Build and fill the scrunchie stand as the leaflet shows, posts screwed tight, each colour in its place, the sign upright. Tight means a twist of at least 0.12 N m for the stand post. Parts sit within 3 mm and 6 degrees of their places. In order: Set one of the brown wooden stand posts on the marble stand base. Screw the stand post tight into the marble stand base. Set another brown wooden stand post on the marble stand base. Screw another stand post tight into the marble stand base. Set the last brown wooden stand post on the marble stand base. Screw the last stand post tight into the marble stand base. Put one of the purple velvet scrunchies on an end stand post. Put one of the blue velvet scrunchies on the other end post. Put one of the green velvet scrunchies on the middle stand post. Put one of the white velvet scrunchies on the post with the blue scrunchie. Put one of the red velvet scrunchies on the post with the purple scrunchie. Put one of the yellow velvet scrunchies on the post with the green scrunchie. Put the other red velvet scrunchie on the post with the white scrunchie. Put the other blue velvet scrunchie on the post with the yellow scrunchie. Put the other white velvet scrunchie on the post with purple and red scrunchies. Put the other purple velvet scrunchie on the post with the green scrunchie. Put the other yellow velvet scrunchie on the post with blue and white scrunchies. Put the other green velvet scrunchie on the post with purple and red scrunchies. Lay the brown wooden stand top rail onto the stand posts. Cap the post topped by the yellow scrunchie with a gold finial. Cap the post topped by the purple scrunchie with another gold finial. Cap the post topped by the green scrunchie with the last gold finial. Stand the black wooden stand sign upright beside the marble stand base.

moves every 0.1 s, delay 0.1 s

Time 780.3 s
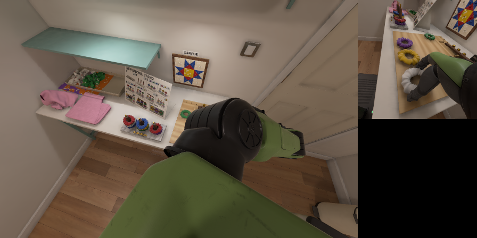C560 R576705308474594479436499577082t515498625i524594625m507597625r490540566e588596281 E442560

Rt500499500i499501500m500499500
Rt500506500i499496500m500498500r500500499
Rt501512501i499491500m499496500r500500497
Rt501513501i500493500m499494500
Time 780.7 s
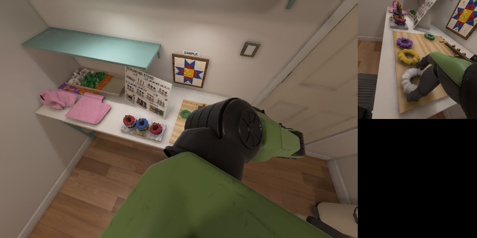C560 R576706308474594479436499577081t515499624i523595625m507595625r490540565e588596281 E442560

Rt500510501i500493501r500500497
Rt500512501i500491501m500493501r500500497
hold
Rr500500497
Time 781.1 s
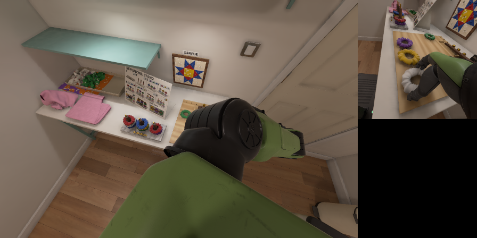C560 R576705308474594479436499577079t514500625i524594625m507594625r490540561e588596281 E442560

Rr500500497
hold
Rr500501497
R500497499499498500500
R500492499499496499500
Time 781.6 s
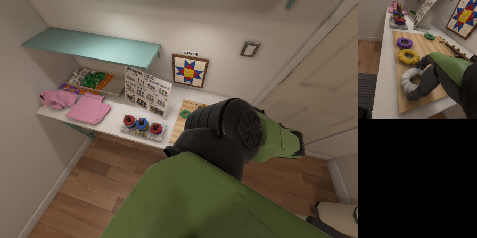C560 R576705308474594479436499577079t514500625i524594625m507594625r490541558e588596281 E442560

R500486500499494500500t501512501r500501499
R500482501500492501500
R499481501499492502500
R498482501499493504500
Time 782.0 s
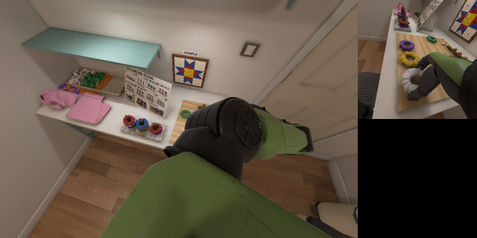C560 R576700308476594477429499570079t515499625i524594625m507593626r490542556e592589284 E442560

R495484502498496506500
R490487505498497506500
R482489507498497506500
R474490510499496506500
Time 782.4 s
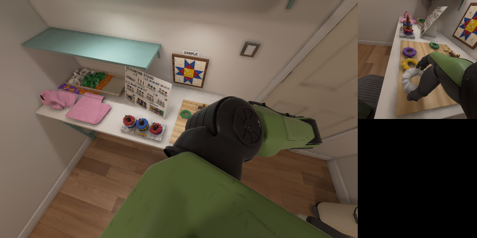C560 R573693309471592473425495566079t515499625i524593625m507593626r490542556e593586287 E442560

R467491513499496505500
R461492516499496504500
R456494516499496503500
R452495516500496502500
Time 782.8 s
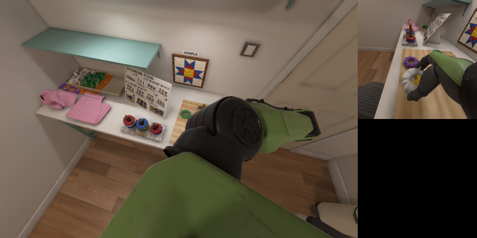C560 R558690315466589469421491561079t515499625i524593625m507593626r490542556e592584294 E442560

R451495515501497500500
R452494514501497499500
R454493513501498498500
R454492513502499498500
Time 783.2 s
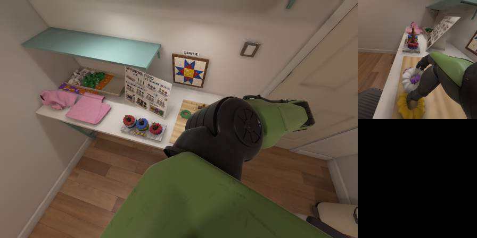C560 R538687321468589469419491557079t515499625i524593625m507593626r490542556e590582302 E442560

R453491512502500497500
R451489511502502496500
R451487511503503496500t501512501i498492501r500501499
R452486510504505497500
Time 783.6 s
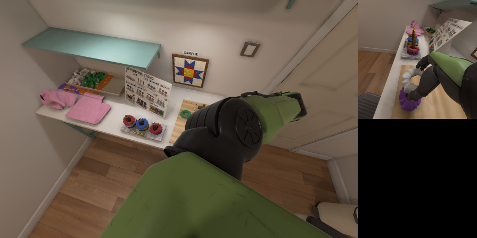C560 R518683326472592472419494558079t515499625i524593625m507593626r490542556e586582309 E442560

R453485509504507498500
R454483508504510499500
R455481508504512500500
R456480509503513502500
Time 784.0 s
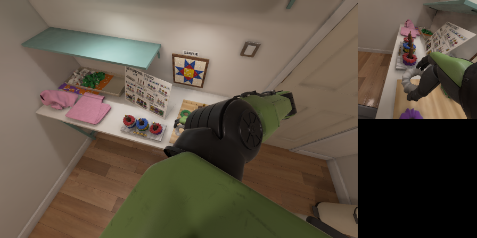C560 R498676330472594481426492567079t515499625i523593626m506593626r490543555e583587309 E442560

R457479510503515503500
R458480510502516504500
R460481510500517505500
R462484510499517504500
